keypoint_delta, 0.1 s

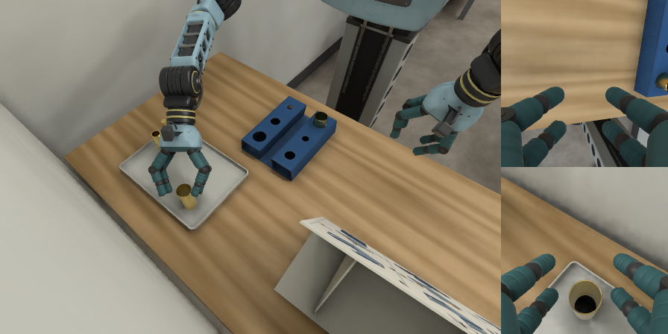R -164 505 290, -3 61 -79, -100 0 4, 52, tips 19 -34 131, 19 34 131, -19 34 131, -19 -34 131. L 311 437 364, -20 97 16, -74 -26 62, 36, tips 19 27 132, 19 -26 131, -19 -26 131, -19 26 132. Base. Camera 594, -3 83 56, 100 3 0

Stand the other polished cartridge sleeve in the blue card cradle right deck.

R500509500505499500496499501t500500500i500500500m500500500r500500500 L500500500503501497497499503i500500500m500500499r500500500 B500500500
